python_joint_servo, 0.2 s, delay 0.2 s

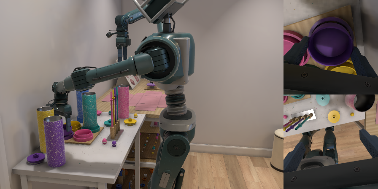R joints -10 139 35 132 -41 71 -127, 291 -199 389, 0 0 -100, 0 -100 0, 110. L joints 75 9 -98 56 -97 74 -72, 552 60 65, -1 1 -100, 87 -50 -1, 83. Torso joints 490. Base. Camera -74 1303 587, 16 -95 -25, -99 -17 0
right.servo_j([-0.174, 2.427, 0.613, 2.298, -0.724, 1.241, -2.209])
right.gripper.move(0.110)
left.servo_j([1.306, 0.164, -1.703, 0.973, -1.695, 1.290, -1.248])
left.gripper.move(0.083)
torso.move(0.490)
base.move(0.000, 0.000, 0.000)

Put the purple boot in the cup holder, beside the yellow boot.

right.servo_j([-0.176, 2.428, 0.613, 2.297, -0.724, 1.240, -2.210])
left.servo_j([1.267, 0.136, -1.713, 0.909, -1.706, 1.252, -1.278])
left.gripper.move(0.070)
